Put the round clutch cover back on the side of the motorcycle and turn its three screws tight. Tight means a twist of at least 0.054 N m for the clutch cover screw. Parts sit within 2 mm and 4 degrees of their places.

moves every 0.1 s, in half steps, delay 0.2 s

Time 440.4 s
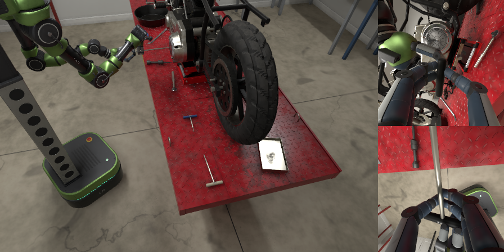C549 R426734612493597525524526406000t500496643i512503645m488502645e381714520 L415731604597500525503599489010t500514644i512487646m488487646e278724568

L498502499535500508500
L498500499527500506500
Li500519491
hold
hold
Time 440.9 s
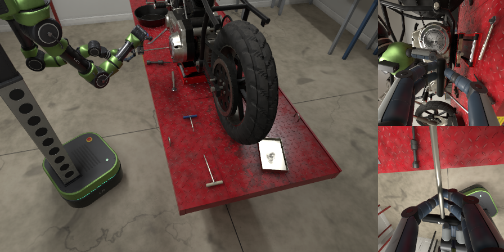C549 R426734612494597525524526406000t500496643i512503645m488502645e381714520 L415732604597500525497599511010t500514644i512486646m488487645e278724568

hold
hold
L497500501518500505500
L499502502530500508500
L499504502530500508500
hold
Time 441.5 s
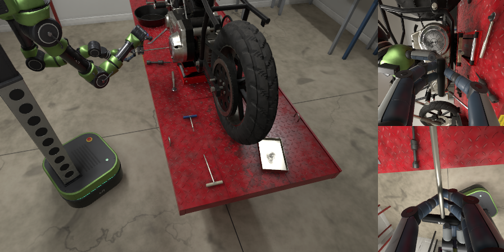C549 R426734612493597525524526406000t500496643i512503645m488502645e381714520 L415732604597500525496599516010t500514644i512486646m488488645e278724567

Lt500481492i500522490m500511496
hold
hold
hold
L500498500489500499500
L501496498478500494500t500483492m500510496
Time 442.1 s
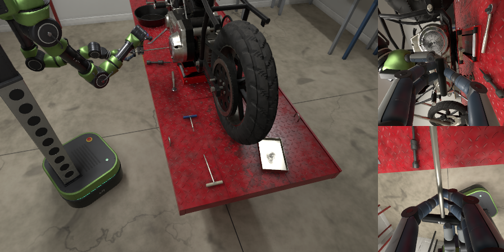C549 R426734612494597525524526406000t500496643i512503645m488502645e381714520 L415733604597500525493596526010t500514644i512484646m488488645e278724567

L501494498465500492500
L501494498462500490500
L498494499470500492500t500483493i500520491m500510496
hold
L497498498
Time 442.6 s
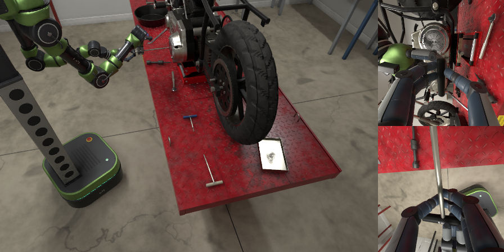C549 R426734612494597525524526406000t500496643i512503645m488502645e381714520 L415732604597500525497599510010t500514644i512486646m488488646e278724568

hold
L496498500t500484493m500510496
L496498500i500518491m500509496
Lt500485494i500518492
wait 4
R507498499501500494500
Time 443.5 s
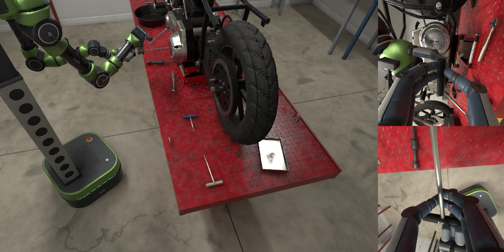C549 R426734612494597525524526406000t500496643i512503645m488502645e381714520 L415732604597500525499600504010t500514645i512486646m488487646e278724567

R519500504502500488500
R542502507506500476500
R560502511509500468500
R576502512511500460500
R582500514511500456500
R582502514512500454500 Li500516493m500508497
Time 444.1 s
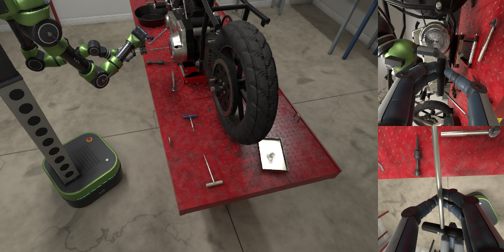C549 R432735614505596528527526407000t500496643i512503645m488502645e381714520 L415732604597500525499600504010t500514645i512486646m488488645e278724567

R578502512512500454500 L495498497
R558500507510500462500 L490498497
R533498502507500472500 L487500495
R508496498 L481500494
R491496492 L478498490498500499500i500517493
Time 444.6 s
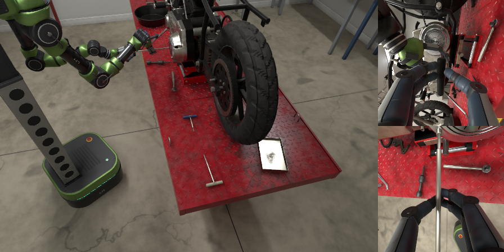C549 R448736617531588535534523409000t500496644i512503645m488502645e381714519 L414732604597500525499600504010t500514645i512487646m488487646e277724567

R485494482 L480494482491500500500t500490496i500514494m500507498
R486494472 L488490473480500498500t500497499i500503500m500502500
R492494461 L494486462470500497500t500510505i500490505m500493503
R495494451t500505498i500496499m500496498 L497482452461500496500
R498494446t500501500i500499500m500498499 L500478447457500494500
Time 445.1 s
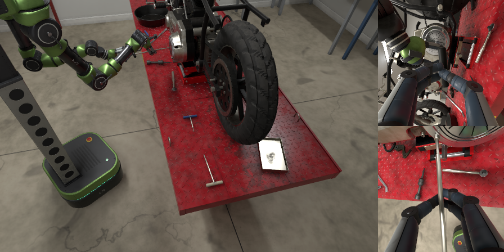C549 R447735614535587535535523409000t500497643i512503645m488502645e379716517 L411731601597501525499600499000t500505641i512496643m488494644e274724567

R502492444t500502499 L501478445455500495500
R502494444t500504498i500497498m500496498 L503478446453500494500
R504494443t500506497i500496498m500495498 L505478446453498494500
R506496444t500507497i500495498m500494497 L510476446453498494500
R511496444t500508497i500494498m500493497 L512474445453498494500
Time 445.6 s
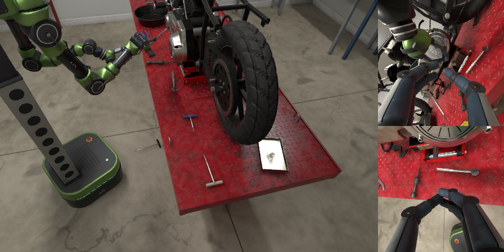C549 R447734605535587536535523409000t500496644i512503645m488503646e377718511 L412728591597505525503595470009t500514646i512487647m488487646e274724567

R515496444t500509496i500493497m500492496 L517474445453498494500
R517496445 L518476448452498496500
R518494448 L518478451455498495500
R516496451 L518482455456498496500
R515496465 L516486468468498496500
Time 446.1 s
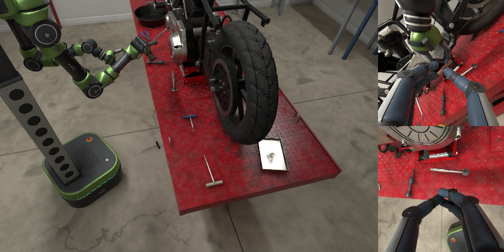C549 R450733593534587535535523409000t500497644i512503645m488502645e375720505 L415723581596509525507580440009t500514646i512487647m488487646e276724567

R514496478 L513492480
L509496491
hold
hold
hold
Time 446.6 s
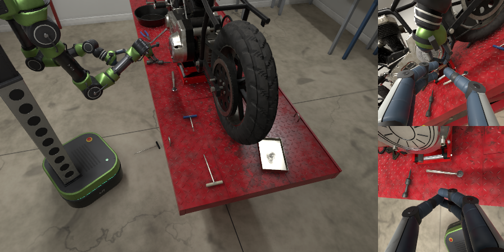C549 R453733589534587535535523409000t500497644i512503645m488502645e375720504 L418722577596511524509570430009t500514646i512487647m488487646e279724568

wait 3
R502504492492492489500t500506496i500495497m500494497 L483490527513500498500t500509500i500492500m500492500
R504508484484484480500t500496500i500504500m500504500 L465482554524500498500t500512500i500488500m500488500
R506510478477476471500t500484502i500514501m500515501 L449476575536500497500i500490500
R505510475473472466500t500481502i500517501m500517501 L441472581540502497500
R505508475471470466500i500514501m500515501 L435472578542502498500
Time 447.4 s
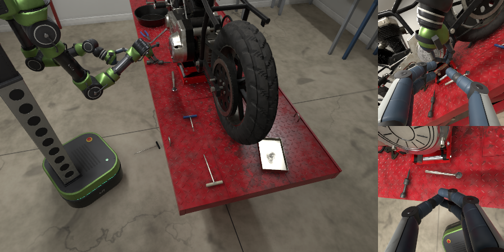C549 R453734588537587534539519410000t500496643i512504645m488503645e375720504 L417721579597510524510573433022t500520646i512481647m488481646e278724567

R505508475471468466500i500508501 L433472575544502499500
R506506478472468468500 L431474569543502501500
R504506477471466470500m500501500 L433474563540502502500
R504506477471466470500 L449482547530500503500
R501506478472466473500 L469488526
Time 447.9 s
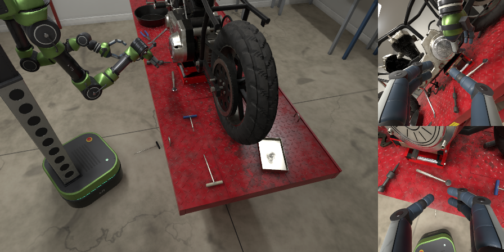C549 R455736583551582527558490419026t500478645i512521647m488521647e374720504 L404715595597502524509590457033t500525646i512476647m488475646e268723564

R500504479472464473500
R497504480471464474500
R497504480470462476500
R495504481472462477500
R493504480471460479500
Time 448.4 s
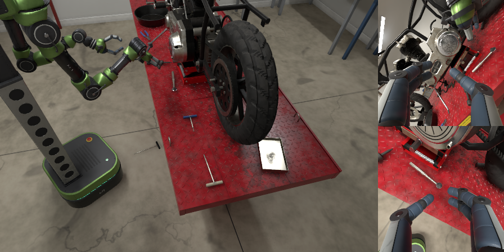C549 R456737579560576525571465439027t500477645i512521647m488521647e373720503 L399713600597501524508594467033t500526646i512476647m488475646e266723563

R490506481470460481500
R487506482471460482500
R485508482470460483500
R483510481471458486500
R482514479470458488500
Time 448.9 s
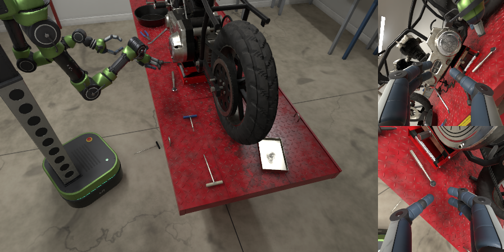C549 R455738575563573527577445467027t500477645i512521647m488521647e372721503 L399713600597501524508594467033t500526646i512476647m488475646e266723563

R475532470467460493500
R470552460467462498500
R460582448469470506500
R456604436473480512500
R451616431477492517500
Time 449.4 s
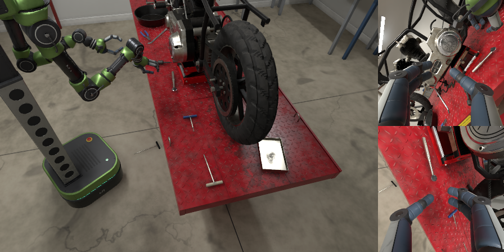C549 R451744570560575529578437501027t500477645i512521647m488521647e369722501 L399713600597501524508594467033t500526646i512476647m488475646e266723563

R447620427480498519500
R444620428483504518500
R439620425485506519500
R436618425485508519500
R431614422487510520500
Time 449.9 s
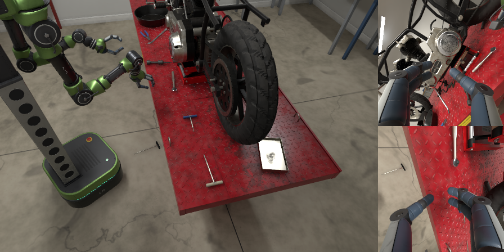C549 R443763559551583522583446513027t500477645i512521647m488521647e363723495 L399713600597501524508594467033t500526646i512476647m488475646e266723563

R428608423487510520500
R423604420488510518500
R421600419488510518500
R421594419488510518500
R442566440490508513500
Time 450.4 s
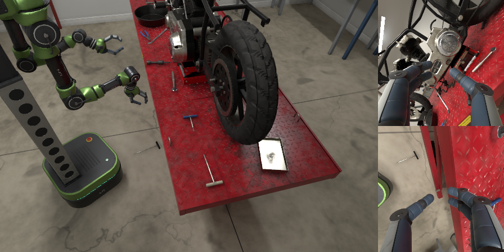C549 R430785544541590511590458512027t500477645i512521647m488521647e354724488 L399713600597501524508594467033t500526646i512476647m488475646e266723563

R463538463
hold
hold
hold
hold
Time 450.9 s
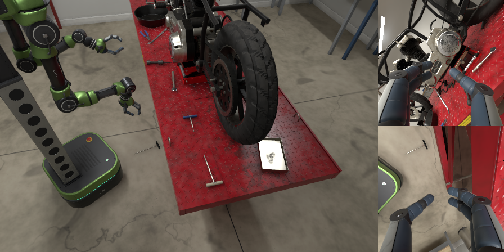C549 R420798533534594504593466510027t500477645i512521647m488521647e348723484 L399713600597501524508594467033t500526646i512476647m488475646e266723563

B501501501
B507507507
B517517517
B528528528
B536536536
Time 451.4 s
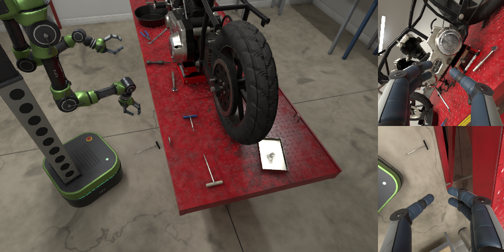C549 R419798536534594505593466511027t500477645i512521647m488521647e348723485 L398713602597500526508594468033t500526646i512476647m488475646e266723564

B538539539
B535535535
B526526526
B514514514
R500498488
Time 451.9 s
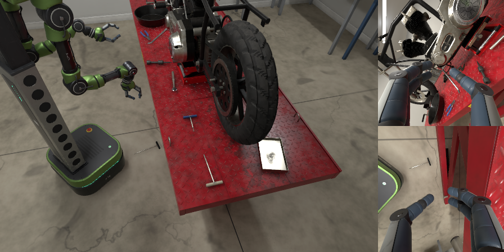C549 R415798577533594507591466523027t500477645i512521647m488521647e351723514 L386714641593501537512594468033t500526646i512476647m488475646e260723583

hold
hold
hold
hold
hold
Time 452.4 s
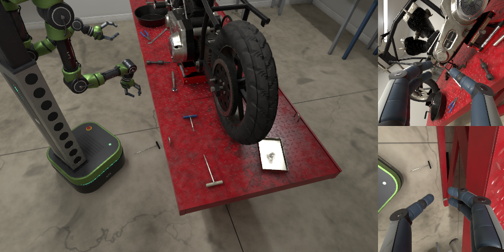C549 R414798579533594509591466524027t500477645i512521647m488521647e351723520 L384713642592500538513594469033t500526646i512476647m488475646e258723587

hold
hold
hold
hold
hold
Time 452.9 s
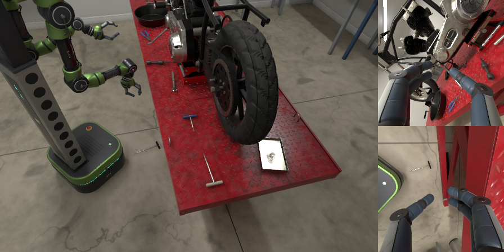C549 R414798580533594509591466524027t500477645i512521647m488521647e351723521 L384713643592500538513594468033t500526646i512476647m488475646e258723587

hold
R498502499 L498502499
R498508499e500508500 L497506496e500508500
R498516499e500518500 L497516496e500518500
R498528499e500530500 L497528498e500530500
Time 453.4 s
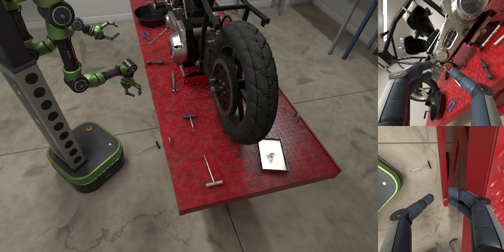C549 R414798580533594509591466524027t500477645i512521647m488521647e351723521 L384713643592501538513594468033t500526646i512476647m488475646e258723587

R498538499e500542500 L498538499e500542500
R498548499e500550500 L498548499e500550500
R498558499e500556500 L498558499e498556499
R499568497e502558501 L498568499e497558498
R499568497e502560501 L498568499e497558498
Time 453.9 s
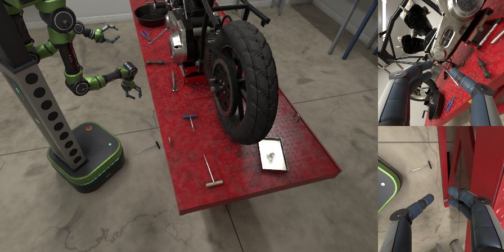C549 R414806580533594509591466524027t500477645i512521647m488521647e351731521 L384721643592501538513594468033t500526646i512476647m488475646e258730587

R501564498e502560501 L498564499e498558499
R498560499e500560500 L498560499e500560500
R498558499e500560500 L498558499e500560500
R498558499e500560500 L499558497e500560500
R498558499e500560500 L499558497e500560500
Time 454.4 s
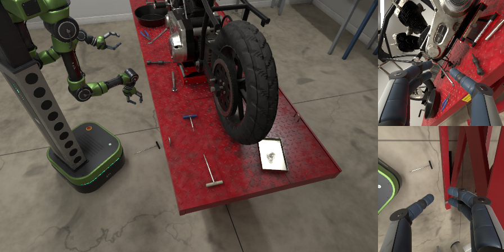C549 R414819580533594509591466524027t500477645i512521647m488521647e351742521 L384734643592501538513594468033t500526646i512476647m488475646e258742587

R498558499e500560500 L499556497e500560500
R498560499e500560500 L498558499e500560500
R498558499e500560500 L498558499e500560500
R498560499e500560500 L498560499e500560500
R500558500e500560500 L498558499e500560500
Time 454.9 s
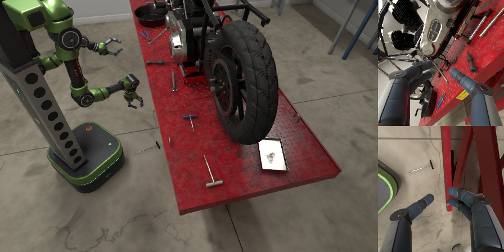C549 R414830580533594509591466524027t500477645i512521647m488521647e351754521 L384745643592501538513594468033t500526646i512476647m488475646e258753587

R500556500e500560500 L498556499e500560500
R500558500e500560500 L498558499e500560500
R498556499e500560500 L498558499e500560500
R498560499e500560500 L498560499e498560499
R498558499e500560500 L498558499e500560500
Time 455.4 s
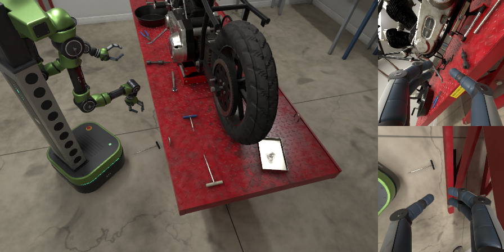C549 R414840580533594509591466524027t500477645i512521647m488521647e351763521 L384755643592501538513594468033t500526646i512476647m488475646e258762587

R498560499e500560500 L498558499e500560500
R500560500e500560500 L498558499e500560500
R501560498e500560500 L499560497e500560500
R501558498e500560500 L499558497e500560500
R498556499e500560500 L499558497e500560500
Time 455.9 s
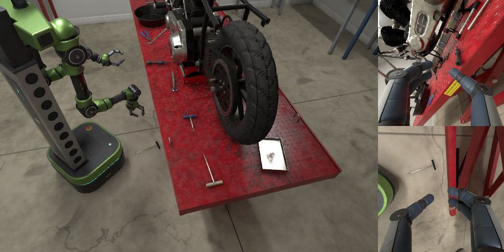C549 R414853580533594509591466524027t500477645i512521647m488521647e351776521 L384768643592500538513594468033t500526646i512476647m488475646e258776587

R498556499e500560500 L498558499e500560500
R498558499e500560500 L498558499e500560500
R498558499e500560500 L498558499e500560500
R498558499e500560500 L498558499e500560500
R500558500e500560500 L498558499e500560500
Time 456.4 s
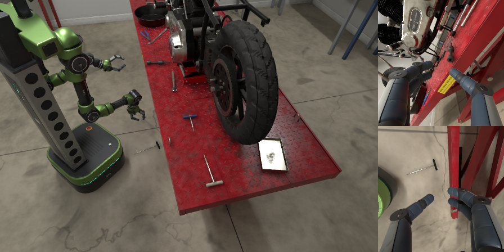C549 R414863580533594509591466524027t500477645i512521647m488521647e351785521 L384778643592501538513594468033t500526646i512476647m488475646e258785587

R500556500e500560500 L498554499e500560500
R500550500e498560499 L498548499e502560501
R498540499e498554499 L498540499e503554502
R498530499e498542499 L498530499e503542502
L498518499
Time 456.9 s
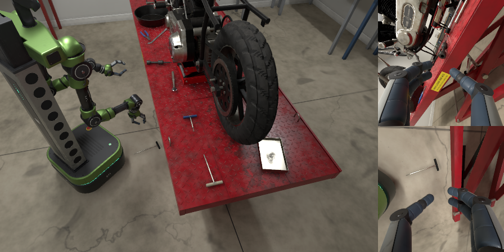C549 R414874580533594509591466524027t500477645i512521647m488521647e351797521 L384789643592501538513594468033t500526646i512476647m488475646e258796587

hold
hold
hold
R500502500
R500506500 L498506499
R500512500e500514500 L498512499e500514500
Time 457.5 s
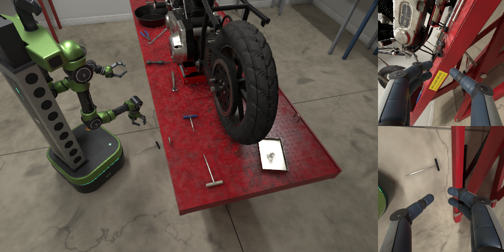C549 R414876580533594509591466524027t500477645i512521647m488521647e351802520 L384792643592501538513594468033t500526646i512476647m488475646e258801587

R501522498e500524500 L499522497e500524500
R501532498e498538499 L499532497e502538501
R498542499e498546499 L501542498e502546501
R498554499e500552500 L500554500e500552500
R498564499e502556501 L500564500e498556499
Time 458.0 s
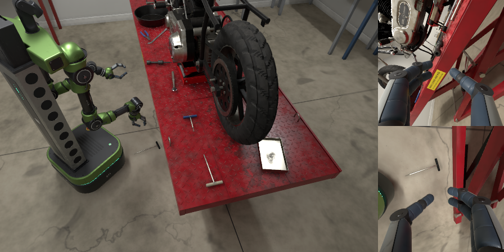C549 R414880580533594509591466524027t500477645i512521647m488521647e351805521 L384795643592501538513594468033t500526646i512476647m488475646e258804587

R500570500e502558501 L498570499e497558498
R500566500e502560501 L498566499e497558498
R500564500e502560501 L498564499e498558499
R498558499e500558500 L498558499e500558500
R498558499e500558500 L498558499e500558500
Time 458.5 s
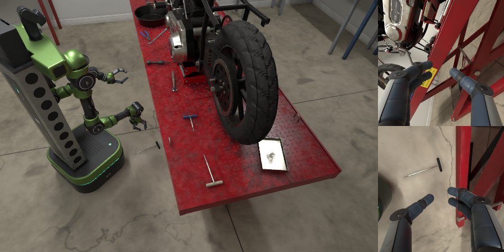C549 R414893580533594509591466524027t500477645i512521647m488521647e351817521 L384809643592500538513594468033t500526646i512476647m488475646e258817587

R498558499e500558500 L498558499e500558500
R500556500e500558500 L498556499e500558500
R500558500e500558500 L498558499e500558500
R500556500e500558500 L498556499e500558500
R500556500e500558500 L498556499e500558500
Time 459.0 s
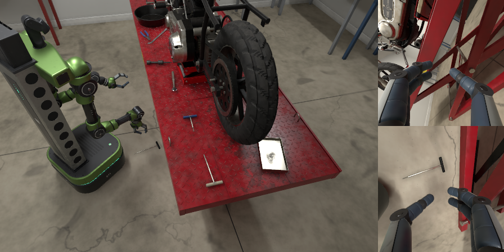C549 R414905580533594509591466524027t500477645i512521647m488521647e351828521 L384820643592501538513594468033t500526646i512476647m488475646e258828587

R500554500e500558500 L498554499e502558501
R498558499e500558500 L498558499e500558500
R498558499e500558500 L500556500e500558500
R498558499e500558500 L500556500e500558500
R500556500e500558500 L501554498e502558501
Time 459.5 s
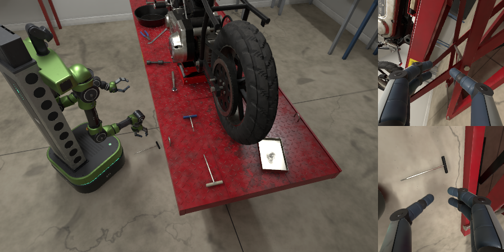C549 R414916580533594509591466524027t500477645i512521647m488521647e351839521 L384831643592501538513594468033t500526646i512476647m488475646e258839587

R500554500e500558500 L499554497e500558500
R500556500e500558500 L499556497e500558500
R500556500e500558500 L498556499e500558500
R500558500e500558500 L498558499e500558500
R500558500e500558500 L500558500e500558500
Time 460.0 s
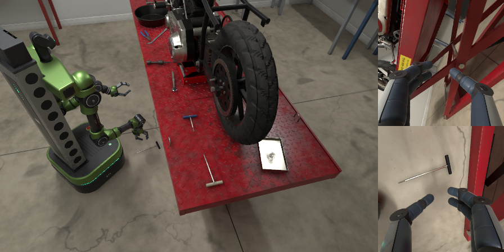C549 R414927580533594509591466524027t500477645i512521647m488521647e351850521 L384842643592501538513594468033t500526646i512476647m488475646e258850587

R500554500e500558500 L500556500e500558500
R501556498e500558500 L500558500e500558500
R501556498e500558500 L498556499e500558500
R499558497e500558500 L498556499e500558500
R498556499e500558500 L498556499e500558500
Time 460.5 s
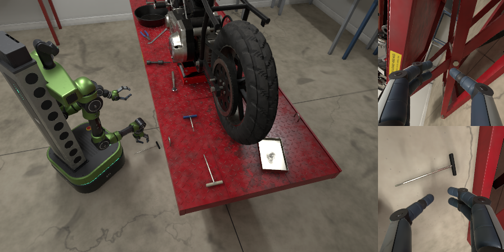C549 R414936580533594509591466524027t500477645i512521647m488521647e351859521 L384852643592501538513594468033t500526646i512476647m488475646e258858587

R498556499e500558500 L498556499e500558500
R500556500e500558500 L500556500e500558500
R500556500e500558500 L500556500e500558500
R500552500e500558500 L500552500e502558501
R500544500e498558499 L498544499e503558502
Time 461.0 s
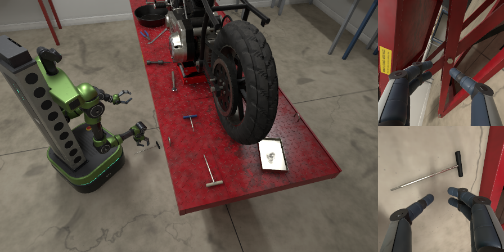C549 R414947580533594509591466524027t500477645i512521647m488521647e351870521 L384863643592501538513594468033t500526646i512476647m488475646e258869587

R500534500e498548499 L498534499e503548502
R500522500e498534499 L498522499e503534502
R500512500
hold
hold
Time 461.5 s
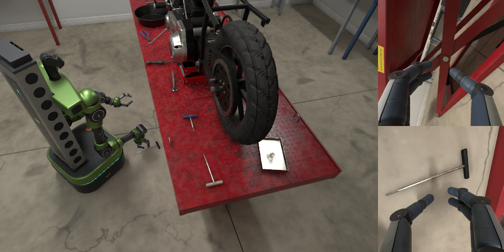C549 R414955580533594509591466524027t500477645i512521647m488521647e351880521 L384870643592501538513594468033t500526646i512476647m488475646e258879587

hold
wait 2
Rt500496502i500504502m500504502
Rt500481505i500519504m500519504
Rt500466504i500535503m500532503
Rt500458499i500540499m500544499
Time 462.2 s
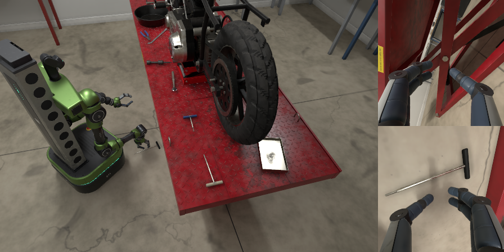C549 R414955580533594509591466524039t500472648i512527649m488527649e351881520 L384870643592501538513594468033t500526646i512476647m488475646e258880587

Rt500468496i500535496m500532497
Rt500479496m500522496
Rt500490497
hold
Rt500501499i500500499m500500499
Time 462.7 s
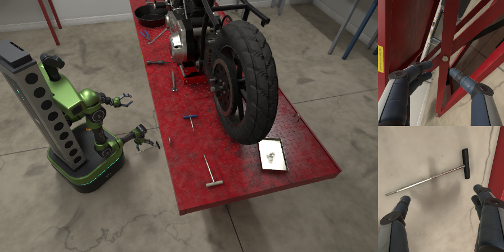C549 R414955580533594509591466524126t500427646i512572647m488571648e351881520 L384870643592501538513594468033t500526646i512476647m488475646e258880587

R508502507499490497500t500510500i500491500m500491500
R518506517498474495500t500512500i500489500m500489500
R528510525498460492500t500512500i500489500m500489500
R532510529496452491500t500511499i500490499m500490499
R530510528495448493500t500511499i500490499m500490499
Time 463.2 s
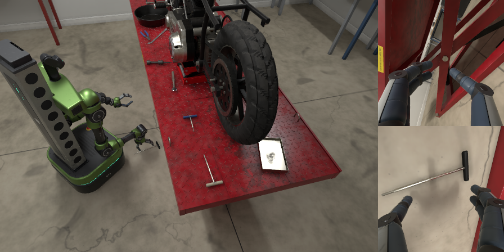C549 R416956581534594510589465530111t500435646i512563647m488563647e352881521 L384870643592501538513594468033t500526646i512476647m488475646e258880587

R530510528493448492500t500512500i500489500m500490500
R527510526492448493500t500513497i500488499m500488499
R525512525491448495500t500513493i500488495m500488496
R523510524490448497500t500514487i500488490m500488491
R521512523490448497500t500513487i500487485m500487485
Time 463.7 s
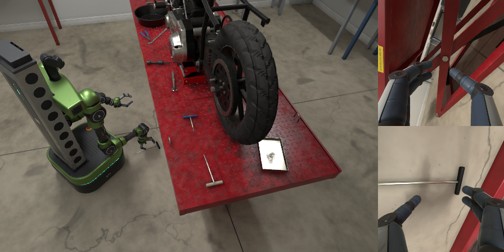C549 R422958587533592519570462561071t500457642i512544645m488544645e357881527 L384870643592501538513594468033t500526646i512476647m488475646e258880587

R520512522489448499500t500511491i500489489m500489488
R516512520489448499500t500510496i500489494m500490493
R514512519488448500500i500490498m500490498
R511514518488450500500t500505500i500494500m500494500
R512516516486450501500t500505500i500495500m500495500
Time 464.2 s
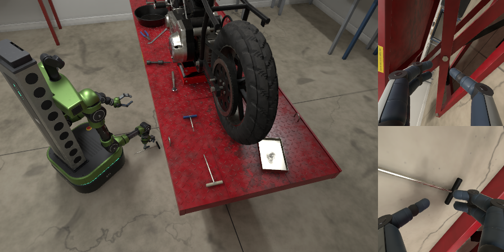C549 R425961591528593523547466582038t500473630i512527631m488528631e361881531 L384870643592501538513594468033t500526646i512476647m488475646e258880587

R510516515485450503500t500502499i500499499m500499499
R508516514485450503500t500506497i500495498m500495498
R508516511484450505500t500501500i500499500m500499500
R507516508484450505500t500505498i500496499m500496499
R508516507481450505500t500499502i500500501m500500501
